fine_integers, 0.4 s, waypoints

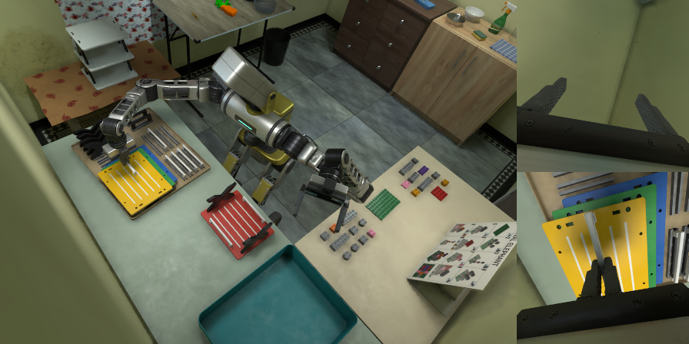R 523 -283 135, -1 0 -100, -100 9 1, 7. L 393 490 482, 93 34 -17, -34 94 0, 110. Base. Camera 875 558 1268, -51 -30 -81, -64 76 12
52307,-28282,13483,21178,-23118,-160,691,39271,49003,48182,-3067,17251,2539,11000,0,0,0

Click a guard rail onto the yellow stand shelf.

60459,-24641,13198,21179,-23141,9,0,39188,49059,48250,-3064,17244,2533,11000,3,-3,0
